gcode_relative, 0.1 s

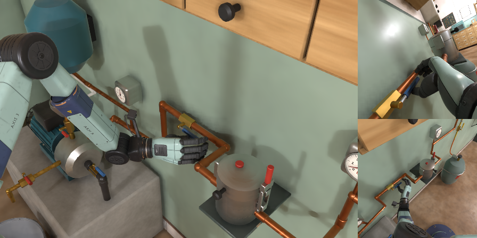R 428 -473 841, 51 -83 -22, -72 -56 41, 40, tips 12 19 124, 21 74 125, 4 74 125, -12 75 122, -28 77 109. Camera -339 -462 1572, 76 5 -65, 4 -100 -2

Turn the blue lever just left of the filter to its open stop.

G91 G1 X0.0 Y0.0 Z0.0 A0.0 B0.0 C0.0 S24.9
